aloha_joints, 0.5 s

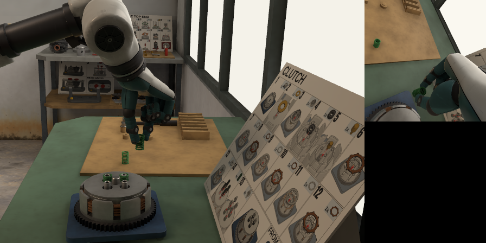R joints 44 47 62 62 -85 -43, 528 -551 932, -4 1 -100, 91 42 -3, 4, tips 15 32 124, 16 58 126, 6 44 68, -10 41 60, -21 40 55. Torso joints 336. Base. Camera 248 -1247 1175, 44 85 -28, 89 -45 4
[0.767, 0.828, 1.075, 1.075, -1.489, -0.748, 0.05, 0.015, 0.032, 0.124, 0.016, 0.058, 0.126, 0.006, 0.044, 0.068, -0.010, 0.041, 0.060, -0.021, 0.040, 0.055, 0.336, 0.000, 0.000, 0.000]

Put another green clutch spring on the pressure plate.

[0.767, 0.956, 0.871, 1.235, -1.473, -1.033, 0.00, 0.016, 0.038, 0.123, 0.017, 0.053, 0.124, 0.006, 0.044, 0.067, -0.010, 0.040, 0.061, -0.021, 0.040, 0.055, 0.336, 0.000, 0.000, -0.001]
